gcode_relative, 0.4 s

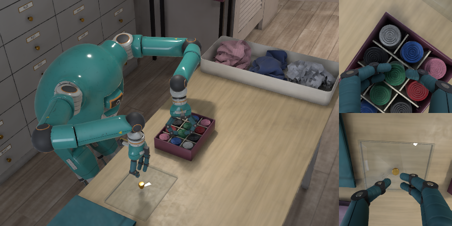R 456 -342 108, 1 0 -100, 0 100 0, 19, tips 0 -18 145, 12 17 147, -12 17 147. L 499 -29 54, 17 -20 -96, -88 -47 -5, 33, tips 0 27 130, 12 -16 129, -12 -28 131. Base. Camera 1045 -1312 1262, -34 71 -62, 91 41 -2

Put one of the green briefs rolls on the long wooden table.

T1 G91 G1 X0.0 Y0.0 Z0.0 A0.0 B0.0 C0.0 S19.4
T2 G91 G1 X-1.3 Y-0.9 Z20.8 A0.0 B0.0 C0.0 S28.6
T2 M100 (thumb) 0.0 1.6 1.0
T2 M100 (index) 0.0 -1.4 0.8
T2 M100 (middle) 0.0 -1.0 0.6
